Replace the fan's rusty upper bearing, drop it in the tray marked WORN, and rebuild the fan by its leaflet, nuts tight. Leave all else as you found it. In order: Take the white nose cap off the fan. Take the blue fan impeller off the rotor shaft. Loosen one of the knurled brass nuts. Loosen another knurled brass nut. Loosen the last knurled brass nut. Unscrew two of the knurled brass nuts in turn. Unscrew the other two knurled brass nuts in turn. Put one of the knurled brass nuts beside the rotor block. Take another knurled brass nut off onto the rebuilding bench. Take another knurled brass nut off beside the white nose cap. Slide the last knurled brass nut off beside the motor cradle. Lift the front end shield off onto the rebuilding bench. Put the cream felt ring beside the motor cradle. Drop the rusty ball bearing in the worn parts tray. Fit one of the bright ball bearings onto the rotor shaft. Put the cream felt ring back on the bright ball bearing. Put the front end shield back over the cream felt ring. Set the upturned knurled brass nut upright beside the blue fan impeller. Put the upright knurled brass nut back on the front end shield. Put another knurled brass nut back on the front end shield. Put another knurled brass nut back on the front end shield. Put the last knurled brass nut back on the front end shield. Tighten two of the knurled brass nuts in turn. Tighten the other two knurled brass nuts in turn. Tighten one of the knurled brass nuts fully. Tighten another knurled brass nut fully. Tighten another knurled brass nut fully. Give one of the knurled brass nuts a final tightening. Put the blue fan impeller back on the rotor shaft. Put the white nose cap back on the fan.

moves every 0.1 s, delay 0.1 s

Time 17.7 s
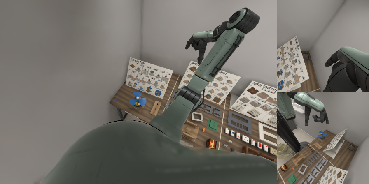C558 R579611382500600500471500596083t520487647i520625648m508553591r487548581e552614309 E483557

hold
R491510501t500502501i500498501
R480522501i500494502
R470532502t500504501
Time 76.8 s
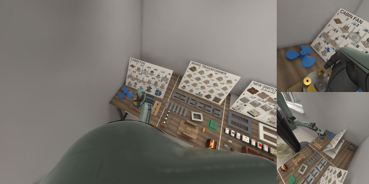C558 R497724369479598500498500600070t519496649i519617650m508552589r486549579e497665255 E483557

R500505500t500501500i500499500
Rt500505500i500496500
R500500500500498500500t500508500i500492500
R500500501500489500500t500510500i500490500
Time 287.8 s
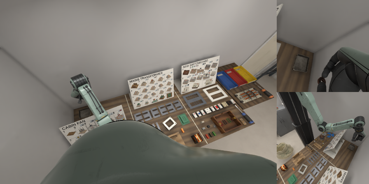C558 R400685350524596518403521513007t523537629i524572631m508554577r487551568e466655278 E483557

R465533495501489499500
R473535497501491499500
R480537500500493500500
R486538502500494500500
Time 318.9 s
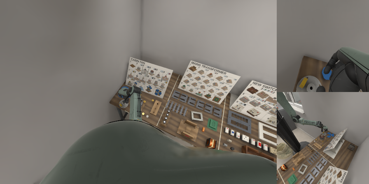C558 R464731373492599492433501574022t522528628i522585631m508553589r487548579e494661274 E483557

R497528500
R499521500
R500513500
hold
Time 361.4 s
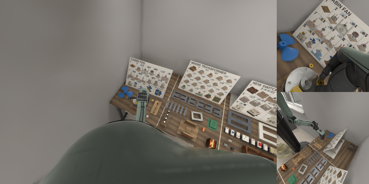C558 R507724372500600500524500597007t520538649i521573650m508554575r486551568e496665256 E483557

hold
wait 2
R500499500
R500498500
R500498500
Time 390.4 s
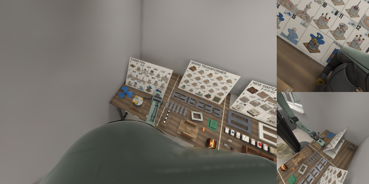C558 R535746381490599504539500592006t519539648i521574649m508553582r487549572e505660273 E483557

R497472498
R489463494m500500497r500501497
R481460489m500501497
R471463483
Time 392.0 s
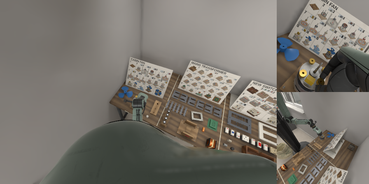C558 R501721360490599504541500591007t520539648i521574649m508554576r486551568e494666243 E483557

R499503499
R499507498499500501500
R499508498
R500505500499500500500
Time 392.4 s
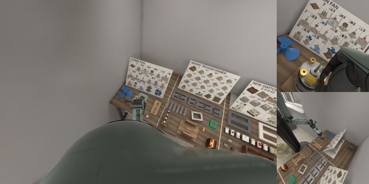C558 R501723360490599503541501591007t520539648i521574649m508554576r486551568e494666243 E483557

R500503500
hold
hold
R500500499500510500500
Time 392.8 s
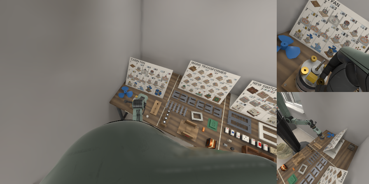C558 R501724360490599503541502591007t520539648i521574649m508554576r486551568e494666243 E483557

R499500499500521500500
R499500499500526500500
R499500499500528500500
R499500499499529500500
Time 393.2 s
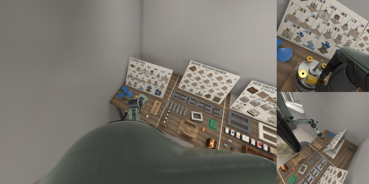C558 R500724360490599505563502578006t519539648i521575649m508554576r486551568e494666244 E483557

R499500499499528499500
R499500499500520499500
hold
R500500500499502500500
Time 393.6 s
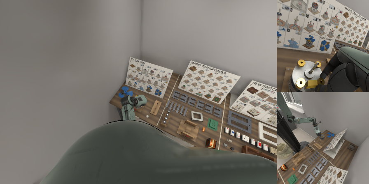C558 R500724360494599509587501548006t519539648i521575649m508554576r486551568e493665251 E483557

hold
hold
R500499500
R500498500
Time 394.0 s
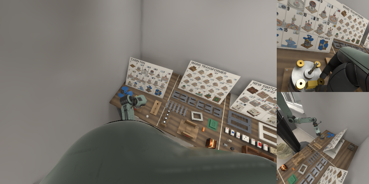C558 R500724360494599508588501547006t519539648i521575649m508554576r486551568e492665252 E483557

hold
R500498500
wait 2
R500499500
R500500499t502507498i501493498
Rt500502500i500498500
Rt500499500i500501500
R500500500
Rt500499500i500501500
Rt500499500
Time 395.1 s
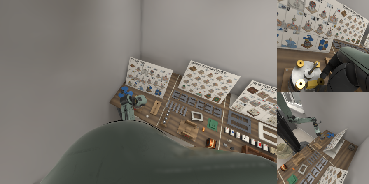C558 R500724360494599508588501547009t519538648i521576650m508554576r486551568e492665252 E483557

Rt500498500i499502500
Ri500501500
Rm500500501r500500501
Rt501498500i500501500m500501504r500498506
Rt501498500m500500506r500499506
Rt500498500m500498509r500499506
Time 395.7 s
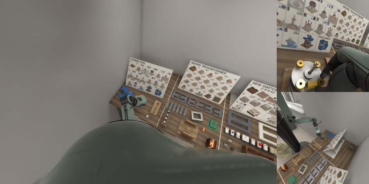C558 R500724360494599508588501547013t519535648i521578650m508555578r487550571e492665252 E483557

R500498500t500497500i499502500m500499505r500499506
R499491500r500499506
R499486501501499501500t500497500i499502500m499500503r500499504
R499489503t500495500i499505500m499500503
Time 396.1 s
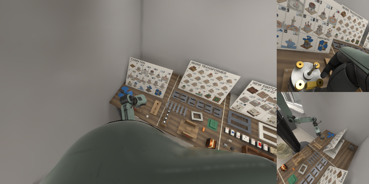C558 R500721360494599509588501547016t519532648i520580650m508553584r487549578e492665252 E483557

R499495504501499501500t500498500i500502500
R499498506502498500500t500495500i499505500m500500502r500500501
R499498506502498500500t500498500i500502500m500500502
R499498506502498501500t500495501i499505500
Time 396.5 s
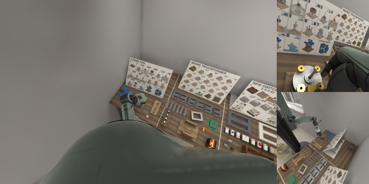C558 R500719362493599511587501549022t519528648i520585650m508553588r487549580e492665252 E483557

R499498506t501498501i500501500m500499502
R499498505502499501500t501496500i500504500
R498498505502498501500t500499500i500501500
R498498505502498500500t500496500i500504500
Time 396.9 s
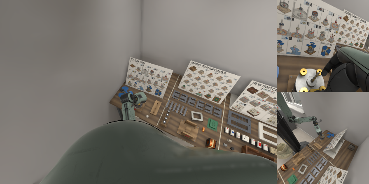C558 R499718364491599513586501551027t520524649i520588650m508552590r487549580e492665253 E483557

R498498506502499500500t500499500i500501500
R499498505502499501500t500496500i500504500
R499498505502498501500t500499500i500501500
R499499505502498501500t500496500i500504500
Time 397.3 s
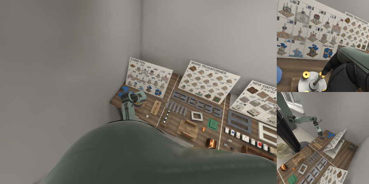C558 R498717367490598516585500553032t519521649i520591650m508552590r487549580e492665253 E483557

R499500504502498501500t500494500i500506500
R499504503t500490500i499510500
R499507501t500489500i499511500
R500505501t500488500i500511500
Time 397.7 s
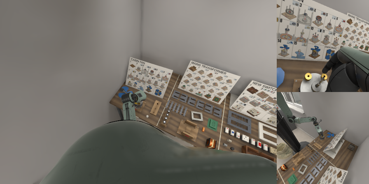C558 R498718369489598517583500555043t519513649i519599650m508552590r487549580e492665253 E483557

R500502500t500488500i500511500
Rt500488500i500511500
Rt500491500i500509500
R500500500
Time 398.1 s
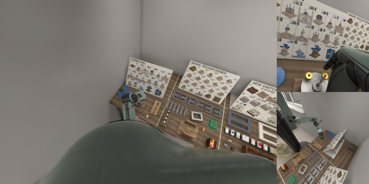C558 R498719369489598517583500555065t519499649i519614650m508552590r487549580e492665253 E483557

R500501500
R500504500500501500500
R500507500
R500509501
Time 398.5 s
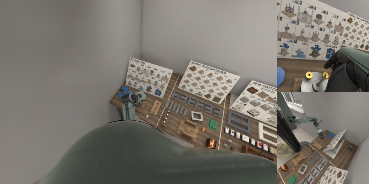C558 R498721369489598517584500555070t519495649i519617650m508552590r487549580e492665253 E483557

R500510500
R500507500
R500504499t500502500i500498500
R500502500500501500500t500505500i500495500
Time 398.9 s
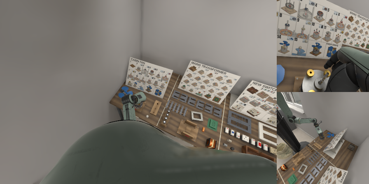C558 R498724369489598517584500555070t519495649i519617650m508552590r487549580e492665254 E483557

R500501500500505500500t500508500i500492500
R499500500500514500500t500510500i500490500
R498500500500522500500t500501500i500499500m500500499
R498499501500525499500t502504501i500496501m500500497r500500498
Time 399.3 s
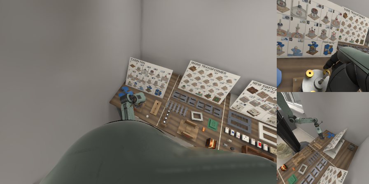C558 R498725369491598519591500542060t517502649i520611650m508552590r487549580e492665256 E483557

R499500501500526499500t505510501i500489501m500499496r500500496
R498500501500526500500t506516501i500485501m500500496
R499499501499522500500t503509501i500492501m500500499r500500499
R499499501499512500500t498500500i500501500m500501502r500500502
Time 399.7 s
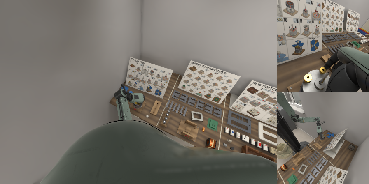C558 R497724369499598522600499505058t520503649i520610650m508552586r487549576e488663266 E483557

R500500501499499500500t496495500i501505500m500500503r500500503
R501500499499486500500t496493499
R502499498500478500500i500503500
R502499499500475500500t499497500i500502500
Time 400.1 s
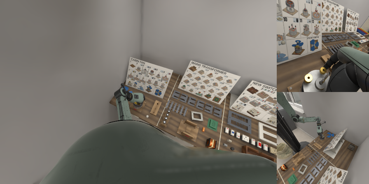C558 R498725369498598520599499513065t517499649i520613651m508552588r487549579e488662267 E483557

R501500500500474500500t499498500i500502500
R502501500501474501500t500498500
R501500499501478501500t503503500i499498500m500501501
R501499499501488500500t503507500i499494499
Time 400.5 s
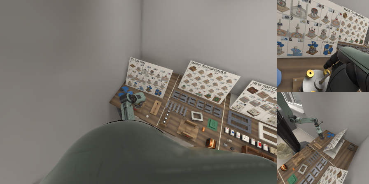C558 R498725369490598518587500549069t516496649i520616650m508552589r487549579e491665256 E483557

R500500500501501500500t502510500i499491499
R499501500500514500500t501505500i500491500
R498500501500522500500t501504500i500497500m500500499
R498500501500526500500t504509501i500492501m500500497r500500497
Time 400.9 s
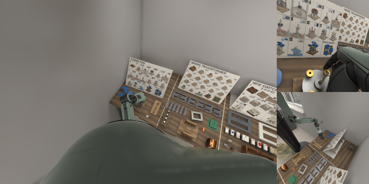C558 R498724369491598519591500542060t516503648i520610650m508553590r487549579e492665256 E483557

R498500500500527500500t507516501i500486501m500500496r500500496
R498500500500527500500t508519501i499484501m500500496
R499500501499522500500t504511501i499490501m500500499r500500499
R500500502499512500500t497500500i501500500m500500502r500500502
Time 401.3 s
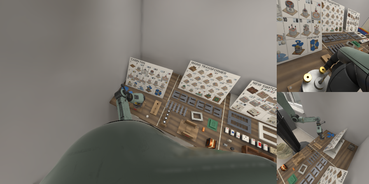C558 R497724369499598522600500505058t520504649i519609650m508553585r487549576e488663266 E483557

R501500502499499500500t494495499i502504500m500500503r500500503
R501500500499486500500t495494499i502505500
R501499499500478500500t496496499i501503500
R502499498501475500500t498497500i501502500
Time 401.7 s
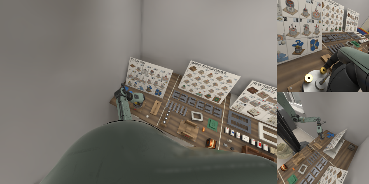C558 R497725369498598520599500512064t516500648i520613650m508553588r487549578e488662267 E483557

R502500499501474500500t498496500i501504500
R502500500500474500500t502496501i500505500m500500501
R501500500500478500500t505506501i499495500m500500502r500500501
R500500499501488500500t505511501i499489500
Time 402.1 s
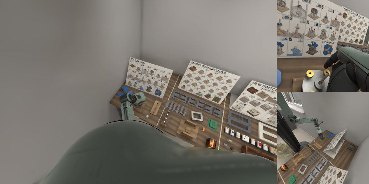C558 R498724369490598517587500549072t515495648i521618650m508553588r487549578e491665257 E483557

R500500499501501500500t503511500i499487500
R499500500500514500500t501500500i499499500
R498501501500522500500t501503501i500495501m500500498r500500499
R498500500500525500500t504510501i500489501m500499496r500500496
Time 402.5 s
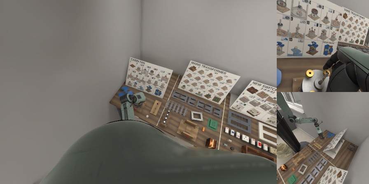C558 R498724369492598519591500542061t517502649i520610650m508553590r487549579e492665256 E483557

R499500500500527500500t505517501i500483501
R498500500500527500500m500500496r500500496
R498500501499522500500t504511501i500490501m500500499r500500499
R499500502499512500500t498501500i501500500m500500501r500500502
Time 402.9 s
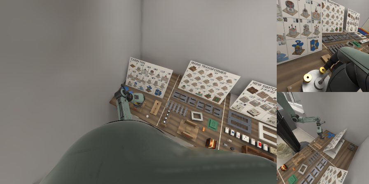C558 R497724369499598522600500505059t519503649i519609650m508552585r487549575e488663266 E483557

R500500502499499500500t496496500i502504500m500500503
R501500500500486500500t496494500i501504500
R502499499500478500500i501503500
R502499499500475500500t499498500
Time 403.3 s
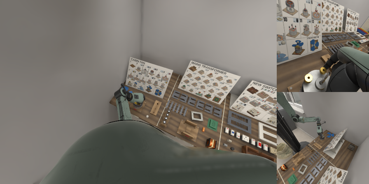C558 R498725369498598520599499513065t517499649i521613650m508552588r487549577e488662267 E483557

R501500500500474500500t499497500i501503500
R502501499501474500500
R501500499501478500500t503500500i498497500m500500502r500500503
Rt504505500i498491500
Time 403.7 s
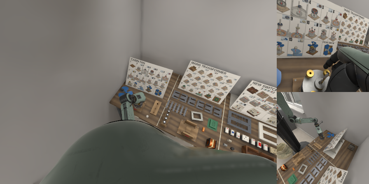C558 R498725369491598518587499549070t516495649i521616650m508552588r487549577e491665256 E483557

R500500500501501501500t503509500i498488500
R499501500500513501500t501509500i500496500
R498501500500522500500t500499500i500499500
R498501500500526499500t503501501i500495501m500500499r500500499
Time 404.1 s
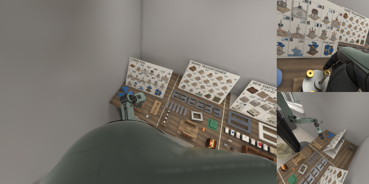C558 R498724369491598519591500542060t516502649i520610650m508552590r487549580e492665256 E483557

R499500500499527500500t506507502i499487501m500500496r500500496
R498500500499527500500t506515502i500482501
R498500500499522500500t502509501i500490501m500500499r500500499
R498500501499511500500t498500500i501501500m500500503r500500503
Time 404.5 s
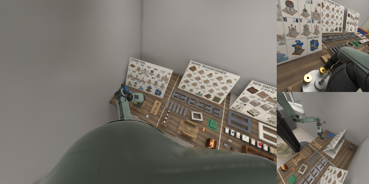C558 R498725369500598521600499505059t520502650i519608650m508552586r487549577e488663267 E483557

R499500501500499500500t496495499i501505500
R500499500500486500500t497494499i501505499
R502499499500478500500t499495499i501503500
R502500499500475500500t500496500i501502500
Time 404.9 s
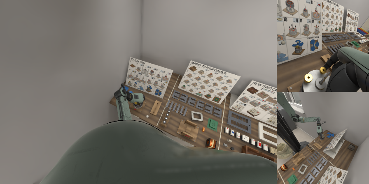C558 R498725369498598520599499513065t517499649i520613650m508552589r487549580e488662267 E483557

R501500500500474500500t499496500i500502500
R501500500500474500500t500498500i500502500
R501500500501479501500t502502500i498497500
R501500499501489501500t503507500i499492500
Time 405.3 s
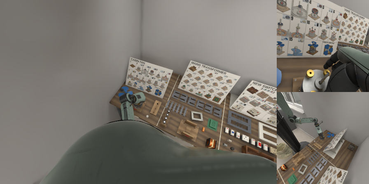C558 R498725369491598517587500549070t517495649i521615650m508553589r487549580e491665256 E483557

R500500499501501500500t502509500i499489500
R499501500500514500500t501510500i500495500
R498501501500522500500t500499500i500499500
R498500500500525500500t502502501i500494501m500500499r500500498
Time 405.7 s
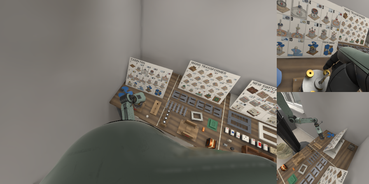C558 R498725369491598519591500542060t517502649i521609650m508553589r487549580e491665256 E483557

R499500500500527500500t506509502i499487501m500500496r500500496
R498500500499527500500t506515502i499482501
R498500500499522500500t503509501i500490501m500500499r500500499
R499500500499512500500t498500500i501500500m500500503r500500502
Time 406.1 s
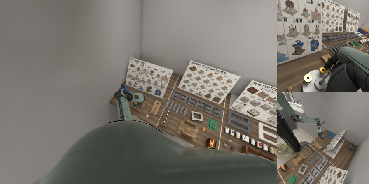C558 R497725369499598521600500505059t520503650i519608650m508553586r487549576e488663267 E483557

Rt496495499i502505500r500500503
Rt496494499i501505499
Rt498495499i500504499
Rt500494500i500506500
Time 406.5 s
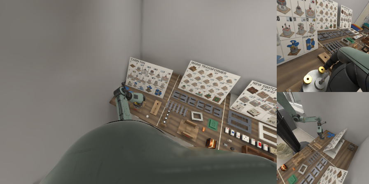C558 R497725369500598521600500498064t517499649i521612650m508553589r487549579e487661270 E483557

R500500501t501496500i499505500
Rt502498500
R500500500500493500500t502501500i499500500
R501500499500484500500
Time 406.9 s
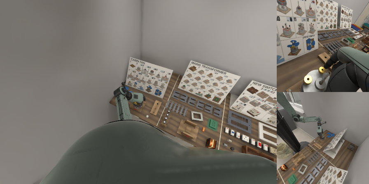C558 R497725369500598521600500500071t518495649i520617650m508553589r487549579e487661270 E483557

R502500498500478500500m500500501
R502499499501475500500r500500501
R502500499501474500500
R501500499501475500500t500499500i500499500
